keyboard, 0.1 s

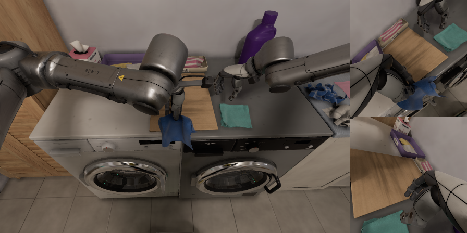R 196 447 505, 0 100 0, -68 0 73, 39, tips 14 23 134, 25 78 135, 6 79 135, -11 79 132. L 2 397 349, -1 97 -23, -6 -23 -97, 0, tips 18 -46 132, 25 -61 135, 6 -62 134, -11 -58 131. Base. Head 0 49. Camera 550, 0 75 66, 100 0 0

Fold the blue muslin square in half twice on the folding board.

R> x1 L> f10 s3 k1 q1
